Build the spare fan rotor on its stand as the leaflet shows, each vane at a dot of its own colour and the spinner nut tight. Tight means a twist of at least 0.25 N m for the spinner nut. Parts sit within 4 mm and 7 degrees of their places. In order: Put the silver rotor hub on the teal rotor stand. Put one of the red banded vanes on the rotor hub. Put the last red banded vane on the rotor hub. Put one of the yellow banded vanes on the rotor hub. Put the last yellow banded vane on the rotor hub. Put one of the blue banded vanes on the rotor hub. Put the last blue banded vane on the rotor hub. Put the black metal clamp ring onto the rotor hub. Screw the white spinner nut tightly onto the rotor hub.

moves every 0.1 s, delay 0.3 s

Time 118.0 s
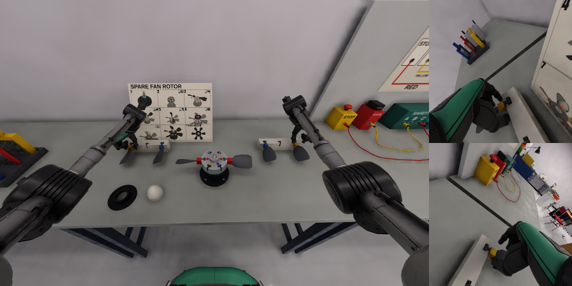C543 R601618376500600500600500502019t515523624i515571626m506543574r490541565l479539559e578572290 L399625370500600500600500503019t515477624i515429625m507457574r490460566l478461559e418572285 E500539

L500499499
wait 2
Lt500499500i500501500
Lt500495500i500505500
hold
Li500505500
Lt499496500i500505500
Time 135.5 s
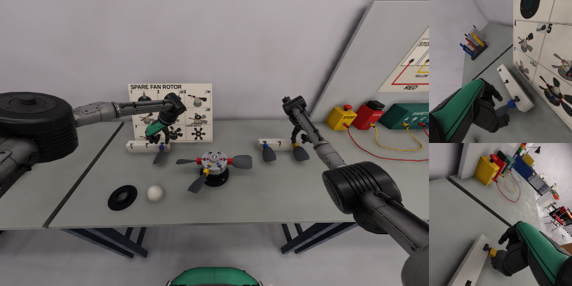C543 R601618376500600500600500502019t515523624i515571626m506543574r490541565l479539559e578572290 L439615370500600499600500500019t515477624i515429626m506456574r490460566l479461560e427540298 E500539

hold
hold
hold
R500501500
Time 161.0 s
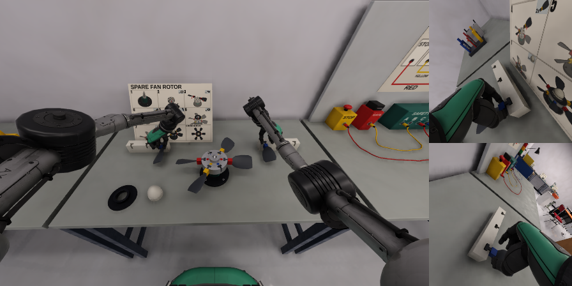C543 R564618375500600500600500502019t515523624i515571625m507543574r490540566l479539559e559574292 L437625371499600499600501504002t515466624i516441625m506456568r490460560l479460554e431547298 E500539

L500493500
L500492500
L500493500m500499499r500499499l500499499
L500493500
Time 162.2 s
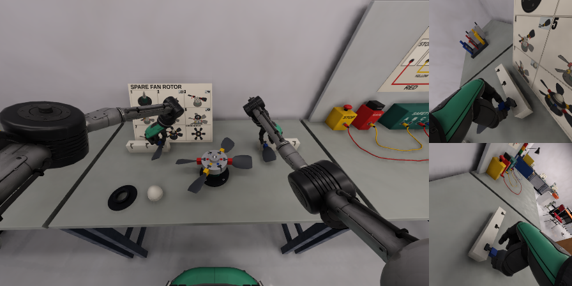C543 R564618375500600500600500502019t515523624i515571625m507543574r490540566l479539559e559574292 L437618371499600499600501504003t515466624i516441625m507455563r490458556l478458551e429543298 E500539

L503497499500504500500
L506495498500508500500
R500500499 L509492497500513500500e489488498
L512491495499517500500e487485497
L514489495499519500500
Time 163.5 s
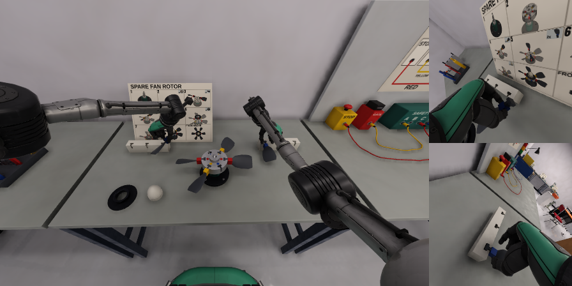C543 R564618375500600500600500502019t515523624i515571625m507543574r490540566l479539559e560574292 L448609368498600500588501453003t515466624i516441625m507455563r490458556l478458551e418533294 E500539

L515491495500519500500
L514492496500519500500
L514493496500519500500
L514494495500519500500
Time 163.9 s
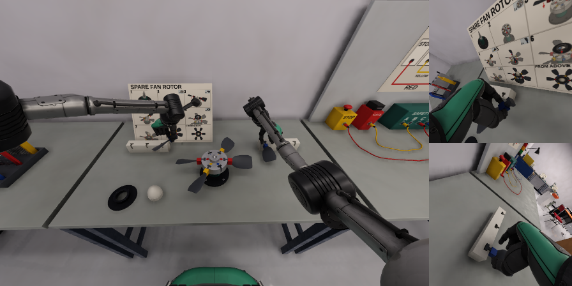C543 R564618375500600500600500502019t515523624i515571625m507543574r490540566l479539559e559574292 L454606367498600500572502431003t515466624i516441625m507455563r490458556l478458551e414529292 E500539

L514495495500519500500e493493495
L515496496500520500500
L515497496499520500500
L514498496500519500500
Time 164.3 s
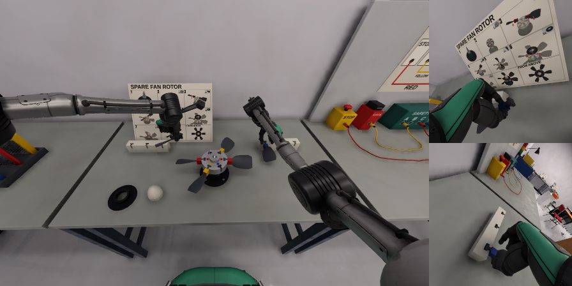C543 R564618375500600500600500502019t515523624i515571625m507543574r490540566l479539559e559574292 L460603365497600500550502414003t515466624i516441625m507455563r490458556l478458551e411527290 E500539

L514499495500519500500
L514500495500519500500
L514500496500519500500
L514500496500519500500e496498497
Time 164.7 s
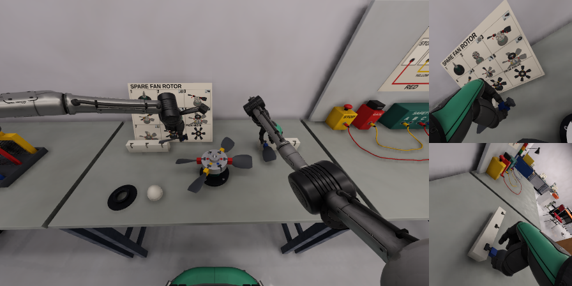C543 R564618375500600500600500502019t515523624i515571625m507543574r490540566l479539559e559574292 L466601363497600501524501403003t515466624i516441625m507455563r490458556l478458551e408526288 E500539

L514499496500519500500e498497498
L514499496500519500500e498497498
L514499496500519500500
L514500495500519500500
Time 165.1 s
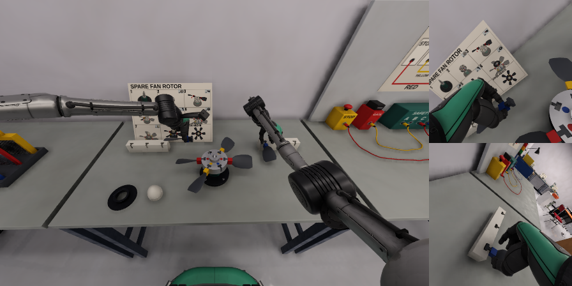C543 R564618375500600500600500502019t515523624i515571625m507543574r490540566l479539559e560574292 L472602362497600501497501400003t515466624i516441625m507455563r490458556l478458551e407526287 E500539

L514500495500519500500
L514500496500519500500
L514499496499519500500
L515500495499520500500
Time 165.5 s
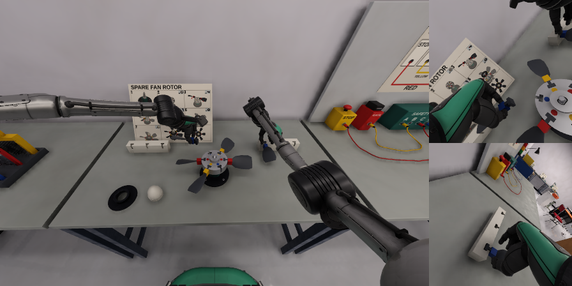C542 R564619375500600500600500502019t515523624i515571625m507543574r490540566l479539559e559574292 L477602361497600502473501404003t515466624i516441625m507455563r490458556l478458551e406526287 E500539

L515501496500520500500
L515502496500519499500e504503503
L514502496500519499500
L514504495500519500500
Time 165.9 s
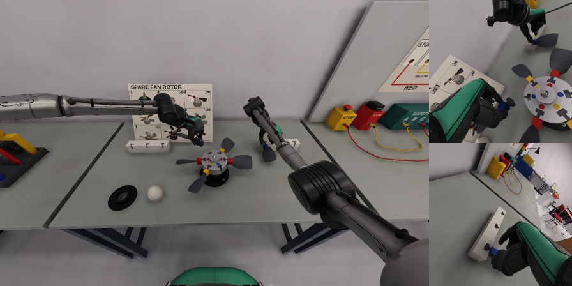C543 R564619375500600500600500502019t515523624i515571625m507543574r490540566l479539559e559574292 L483602359497600502445500417003t515466624i516441625m507455563r490458556l478458551e407527288 E500539

L514505495500519500500
L511505496500516500500
L508503497500512500500
L504501498
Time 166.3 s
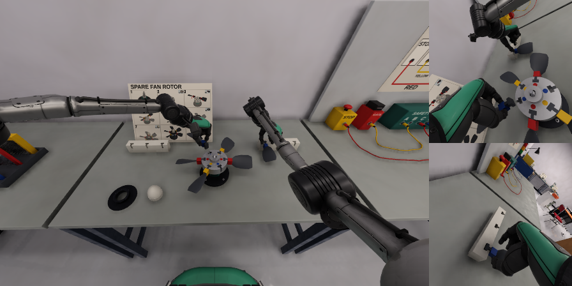C543 R564618375500600500600500502019t515523624i515571625m507543574r490540566l479539559e559574292 L489603357498600503426501432003t515466624i516441625m507455563r490458556l478458551e409529290 E500539

L502500499500502500500
hold
hold
hold
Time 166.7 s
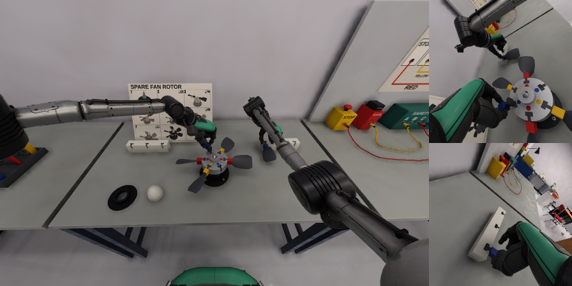C543 R564618375500600500600500502019t515523624i515571625m507543574r490540566l479539559e559574292 L493605356498600503414500449003t515466624i516441625m507455563r490458556l478458551e411533291 E500539

L499501500
L499502500501500500500
L499503500502499500500
L500504499502499500500
L500503500
L500502500501500500500
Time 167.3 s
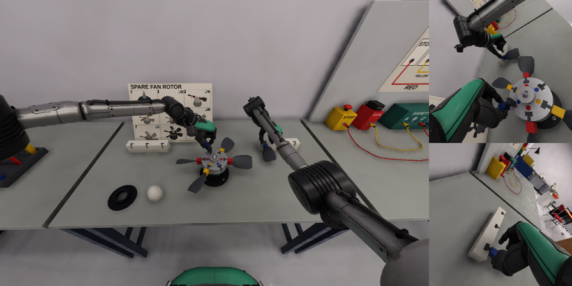C543 R564618375500600500600500502019t515523624i515571625m507543574r490540566l479539559e559574292 L493605356498600504414501449003t515466624i516441625m507455563r490458556l478458551e411534291 E500539

L500501500
hold
hold
hold
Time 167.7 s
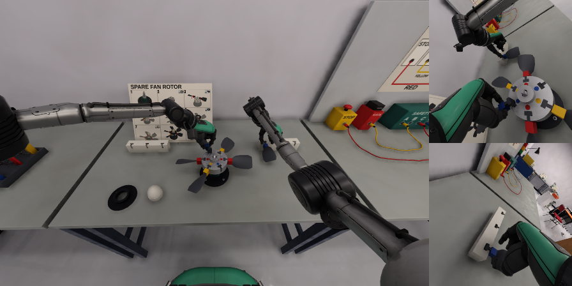C543 R564618375500600500600500502019t515523624i515571625m507543574r490540566l479539559e559574292 L493606356498600505414501449003t515466624i516441625m507455563r490458556l478458551e411534291 E500539

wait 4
L500500499
hold
L500501500
L500501500
L500501500
hold
L500501500
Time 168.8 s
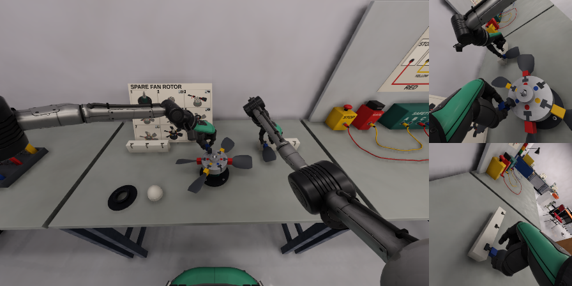C543 R564618375500600500600500502019t515523624i515571625m507543574r490540566l479539559e559574292 L493607356498600506414502449003t515466624i516441625m507455563r490458556l478458551e411534291 E500539

hold
L500501500
L500501500
L500501499e500498500
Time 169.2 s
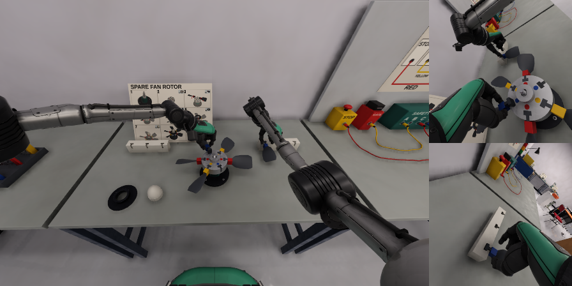C543 R564618375500600500600500502019t515523624i515571625m507543574r490540566l479539559e559574292 L493608356498600506414502449003t515466624i516441625m507455563r490458556l478458551e411534291 E500539

L500501499e500498500
Le500499500
L500501500
L500502500
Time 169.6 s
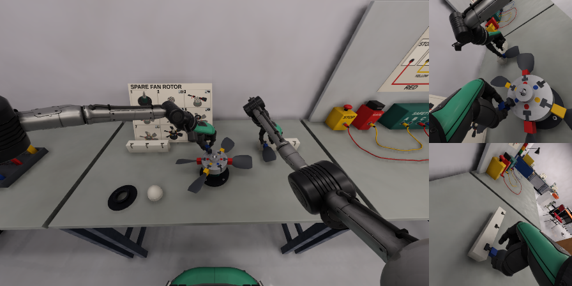C543 R564618375500600500600500502019t515523624i515571625m507543574r490540566l479539559e559574292 L493608356498600506414502449003t515466624i516441625m507455563r490458556l478458551e411534291 E500539

L500503499
L500503499
L500503500
L500503500
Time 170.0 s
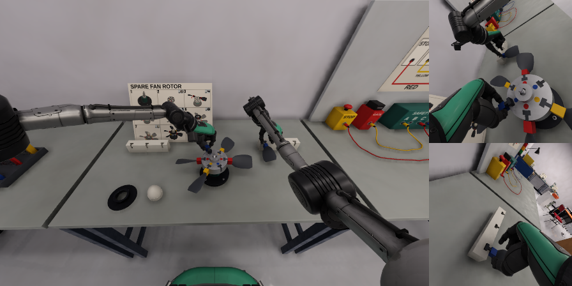C543 R564618375500600500600500502019t515523624i515571625m507543574r490540566l479539559e560574292 L493609356498600506414502449003t515466624i516441625m507455563r490458556l478458551e411534291 E500539

L500503500
L499503500
L499503500
L500502500
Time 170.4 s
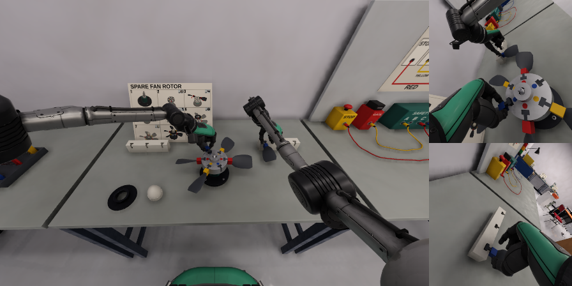C543 R564618375500600500600500502019t515523624i515571625m507543574r490540566l479539559e559574292 L493610356498600506414502449003t515466624i516441625m507455563r490458556l478458551e411535291 E500539

L500502499
L500502499
L500502499
L500502500
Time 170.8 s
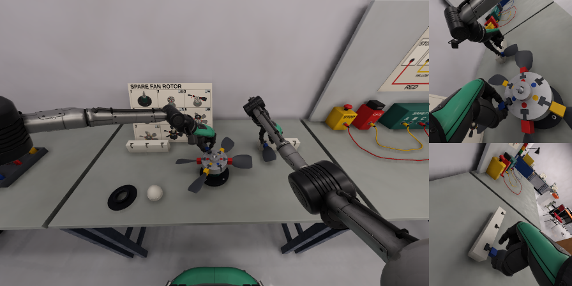C543 R564618375500600500600500502019t515523624i515571625m507543574r490540566l479539559e559574292 L493611356498600506414502449003t515466624i516441625m507455563r490458556l478458551e411535291 E500539

hold
L500501500
hold
hold
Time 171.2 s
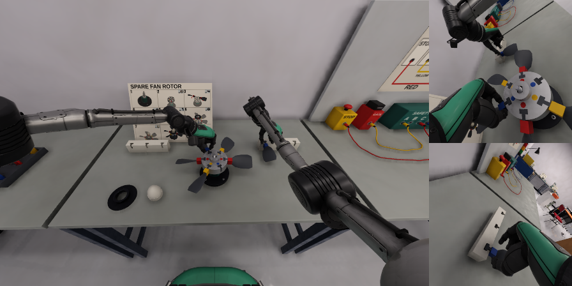C543 R564618375500600500600500502019t515523624i515571625m507543574r490540566l479539559e559574292 L493612356498600506414502449003t515466624i516441625m507455563r490458556l478458551e411536291 E500539

L500500500
L500501499
hold
L500501500
hold
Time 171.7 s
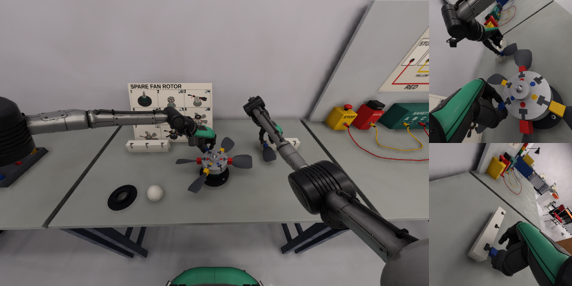C543 R564618375500600500600500502019t515523624i515571625m507543574r490540566l479539559e559574292 L493613356498600506414502449003t515466624i516441625m507455563r490458556l478458551e411536291 E500539

L500501499
hold
hold
Lt502483494i503517494
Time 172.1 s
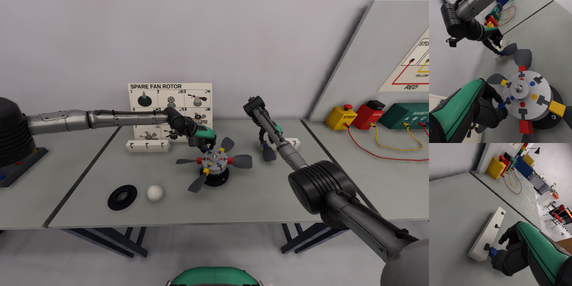C543 R564618375500600500600500502019t515523624i515571625m507543574r490540566l479539559e560574292 L493613356498600506414502449003t515466624i516441625m507455563r490458556l478458551e412536292 E500539

Lt501500500i500501500
Lt500501500i500499500
Lt500502500i500499500
L500502500t500502500i500499500
Lt500502500i500498500
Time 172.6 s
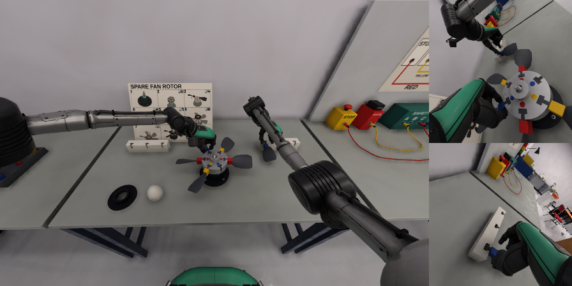C543 R564618375500600500600500502019t515523624i515571625m507543574r490540566l479539559e560574292 L493613356498600506414502449004t515466624i516440626m507455563r490458556l478458551e411536291 E500539

Lt500508500i499491499m500502503r500500503l501502503
Lt500508500i499491499m500501504r500501503l500501503
Lm500501508r500502507l500501503
Li500498500m500501507r500500504l501503504
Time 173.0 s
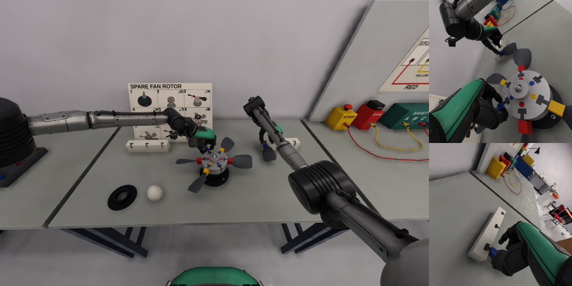C543 R564618375500600500600500502019t515523624i515571625m507543574r490540566l479539559e559574292 L493614356498600506414502449008t515469624i516438626m507455563r490458556l478458551e412537291 E500539

Lm500500503r500501503l501502504
Lm500500502r500500502
Lm500500502l500500502
Lr500500502l500500502
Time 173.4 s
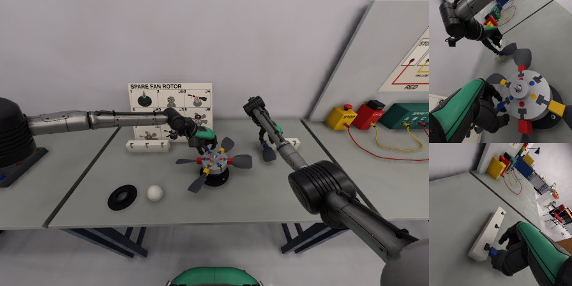C543 R564618375500600500600500502019t515523624i515571625m507543574r490540566l479539559e559574292 L493614356498600506414502449019t515476624i515429625m507457570r490459562l478460555e412537291 E500539

Lm500500502r500500502
L500495500
L500488499r500500501
L497480498e494488496
L492477496500499500500e491486494
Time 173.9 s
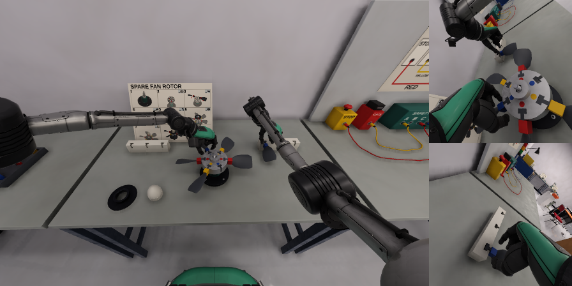C543 R564618375500600500600500502019t515523624i515571625m507543574r490540566l479539559e560574292 L493614356498600506414502449019t515477624i515429625m507457573r490459565l478461559e412537291 E500539

L485479492500497500500e485486490
L478485489500494499500
L472491486499493499500
R500499500 L469496484499492500500
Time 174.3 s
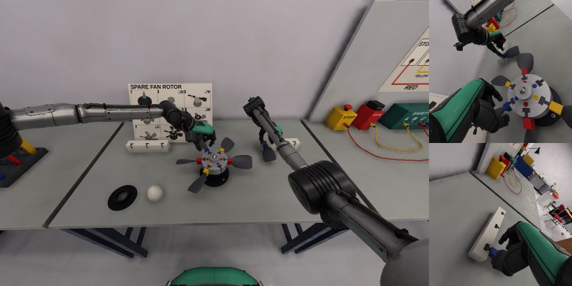C543 R564618375500600500600500502019t515523624i515571625m507543574r490540566l479539559e559574292 L491606355498600506415502448019t515477624i515430625m507457574r490459565l478461559e409533290 E500539

L467500482499491500500
L466501482499491500500
L465501482499492500500e475498473
L465501483499492500500
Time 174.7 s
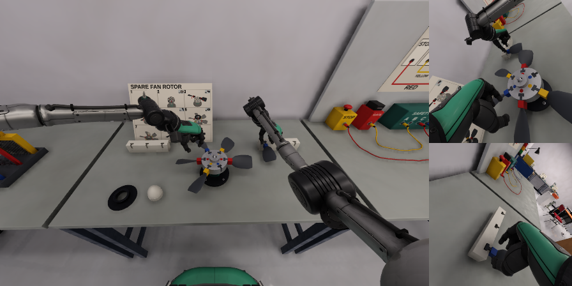C543 R564618375500600500600500502019t515523624i515571625m507543574r490540566l479539559e560574292 L481603350499600506420502440019t515477624i515430625m507457574r490459565l478461559e399530282 E500539

L465501483499491499500
L465501483498491500500
L464501482498492500500
L464500483499492500500
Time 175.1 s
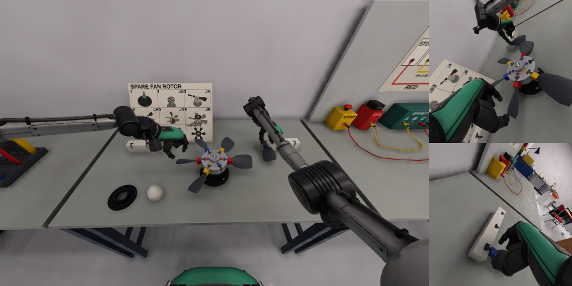C543 R564618375500600500600500502019t515523624i515571625m507543574r490540566l479539559e559574292 L465603341499600505429503430019t515477624i515430625m507457574r490459565l478461559e389529271 E500539

L465500483499492500500
L465501483499491500500
L465501483499491500500
L465501482499491500500
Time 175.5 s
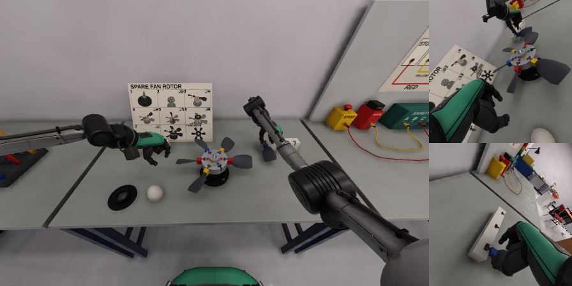C543 R564618375500600500600500502019t515523624i515571625m507543574r490540566l479539559e560574292 L450603334499600504438502421019t515477624i515430625m507457574r490459565l478461559e380532256 E500539

L465500483499492500500
L465501483499492500500
L467503484499492499500
L470506484499492500500
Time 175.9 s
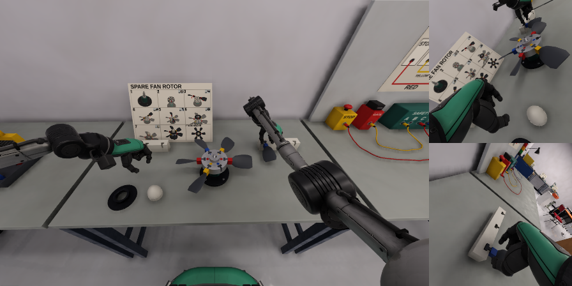C543 R564618375500600500600500502019t515523624i515571625m507543574r490540566l479539559e560574292 L437604328499600503448502415019t515477624i515430625m507457574r490459565l478461559e375537240 E500539

L473513486499493500500
L477520487499494500500e503510479
L480527489499495500500e502508485
L483531491500496500500e501501493
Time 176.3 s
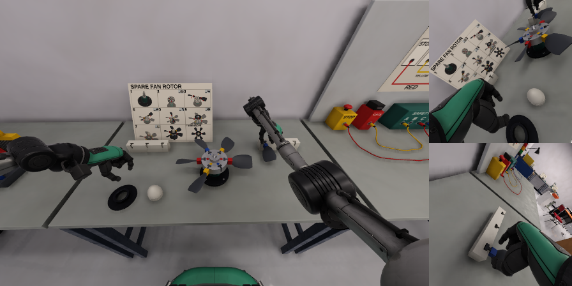C543 R564618375500600500600500502019t515523624i515571625m507543574r490540566l479539559e560574292 L422606320500600502459501409019t515477624i515430625m507457574r490459565l478461559e374541225 E500539

L487531491500497500500e500496497
L491524493500498500500e499495499
L494515496500498500500
L497507498
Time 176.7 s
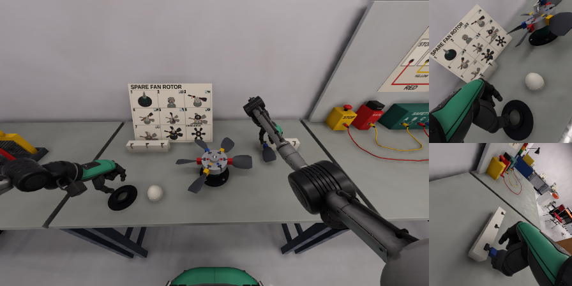C543 R564618375500600500600500502019t515523624i515571625m507543574r490540566l479539559e560574292 L414618315500600501465501406019t515477624i515430625m507457574r490459565l478461559e375543218 E500539

hold
hold
hold
Lt500504502i500495502m499499505
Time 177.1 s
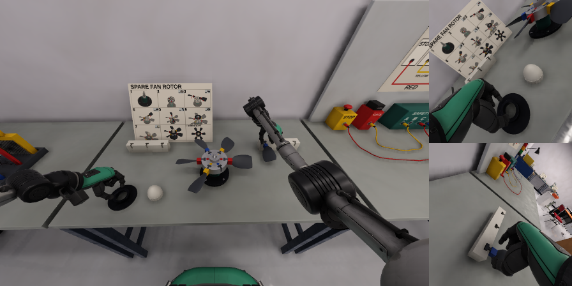C543 R564618375500600500600500502019t515523624i515571625m507543574r490540566l479539559e560574292 L412623314500600501467501405019t515477624i515430625m507457574r490459565l478461559e375542218 E500539

Lt500514503i502484503m498495523
Lt500526501i504474501m498473544
Lt501529497i507476498m500449544
Lt501521496i505482496m501442526
Li505490497m501465507
Lm501483500
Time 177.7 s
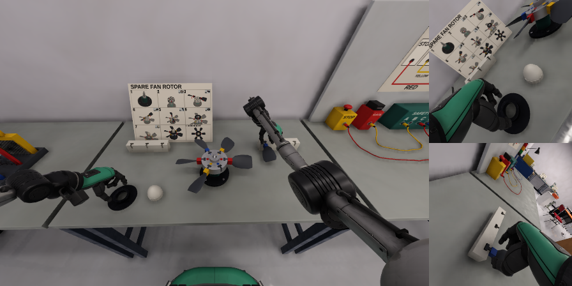C543 R564618375500600500600500502019t515523624i515571625m507543574r490540566l479539559e560574292 L412623314500600501467501405044t514491627i517413628m505452599r490459565l478461559e375542218 E500539

hold
Li500499500
hold
hold
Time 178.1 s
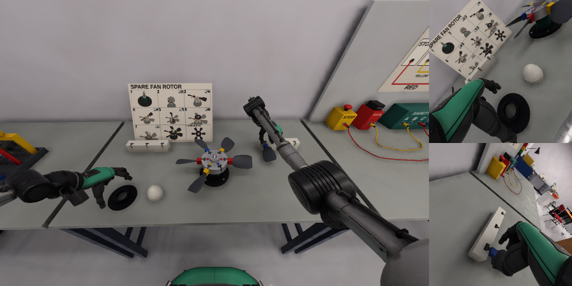C543 R564618375500600500600500502019t515523624i515571625m507543574r490540566l479539559e560574292 L412623314500600501467501405096t515511623i524395624m506397625r490459565l478461559e375542218 E500539

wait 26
R500501500
R500504500
R500506500
R500506500
R500506500
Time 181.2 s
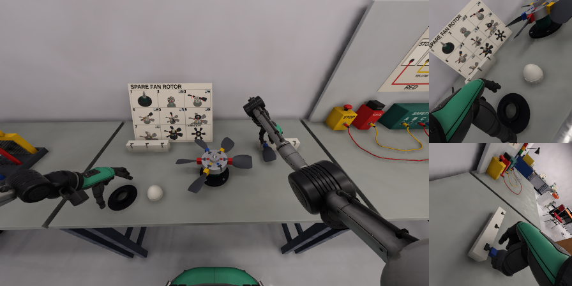C543 R564618375500600500600500502019t515523624i515571625m507543574r490540566l479539559e559574292 L412623314500600501467501405096t515512623i524394624m506394625r490459565l478461559e375542218 E500539

R500505500
R500505500
R500506500
R499506500500500501500
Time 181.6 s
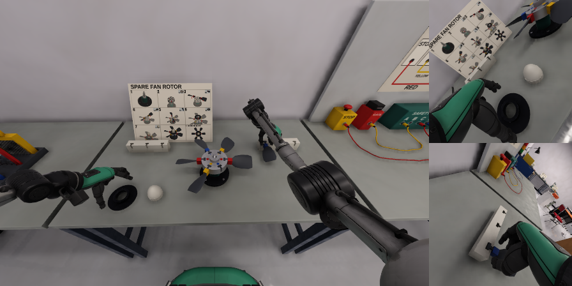C543 R564621375500600500600500502019t515523624i515571625m507543574r490540566l479539559e559574292 L412623314500600501467501405096t515512623i524394624m506394625r490459565l478461559e375542218 E500539

R499505500
R500503500
hold
hold
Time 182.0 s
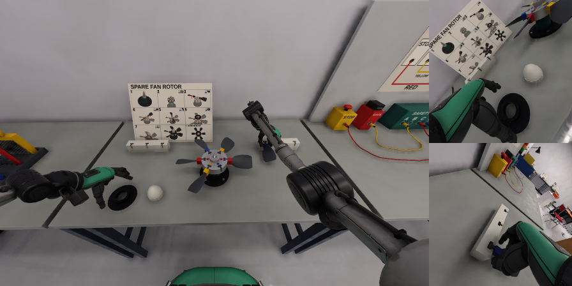C543 R564623375500600500600500502019t515523624i515571625m507543574r490540566l479539559e559575292 L412623314500600501467501405096t515512623i524394624m506394625r490459565l478461559e375542218 E500539

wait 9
Rt499503500i500497500
Rt499504500i500496500
Rt500504500i500496500
Rt500504500i500496500
Rt500504500i500496500
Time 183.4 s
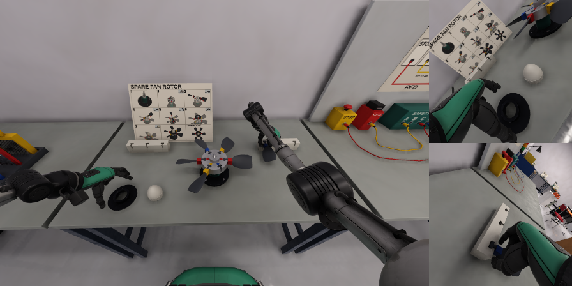C543 R564624375500600500600500502018t515524624i515570625m507543574r490540566l479539559e558575291 L412623314500600501467501405096t515512623i524394624m506394625r490459565l478461559e375542218 E500539

Ri500496500
Rt500503500i500496500
Rt500503500i500496500
Rt500503500i500496500
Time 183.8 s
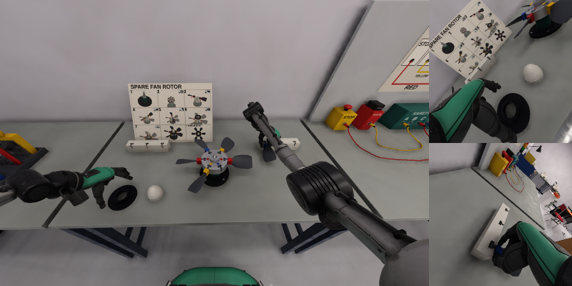C543 R564624375500600500600500502011t515529624i515565625m507543574r490540566l479539559e558575291 L412623314500600501467501405096t515512623i524394624m506394625r490459565l478461559e375542218 E500539

Rt500504500i501495500
Rt500502499i500498499
Rt502515495i503485494m500500498r500500498l500500499
Rt503527489i505474488m500500497r500500497l500500497
